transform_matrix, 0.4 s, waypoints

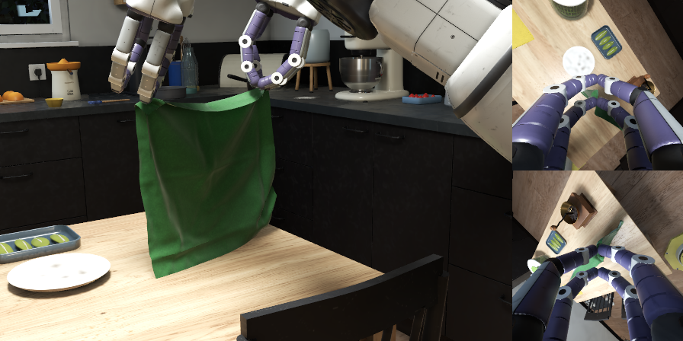R 884 -77 1127, 30 23 -93, -88 -31 -36, 0, tips 29 -11 236, 29 13 235, -29 10 235, -29 -9 236. L 989 227 1135, 44 3 -90, 42 -89 18, 0, tips 29 8 236, 29 -11 237, -29 -12 235, -29 8 234. Camera 131 1174 1232, 51 -83 -21, -85 -52 -2
right matrix: 0.372 -0.879 0.299 0.884 -0.922 -0.314 0.225 -0.077 -0.104 -0.360 -0.927 1.127; gripper: 0.000; thumb: 0.029 -0.011 0.236; index: 0.029 0.013 0.235; middle: -0.029 0.010 0.235; ring: -0.029 -0.009 0.236
left matrix: 0.794 0.423 0.436 0.989 0.458 -0.888 0.027 0.227 0.399 0.178 -0.900 1.135; gripper: 0.000; thumb: 0.029 0.008 0.236; index: 0.029 -0.011 0.237; middle: -0.029 -0.012 0.235; ring: -0.029 0.008 0.234

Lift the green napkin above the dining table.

right matrix: 0.325 -0.889 0.321 0.886 -0.940 -0.267 0.212 -0.077 -0.103 -0.371 -0.923 1.126; thumb: 0.030 0.013 0.225; index: 0.029 -0.018 0.220; middle: -0.029 -0.022 0.219; ring: -0.029 0.024 0.219
left matrix: 0.824 0.253 0.506 1.045 0.323 -0.945 -0.053 0.203 0.465 0.207 -0.861 1.137; thumb: 0.029 -0.018 0.222; index: 0.029 0.028 0.216; middle: -0.029 0.023 0.217; ring: -0.029 -0.024 0.217
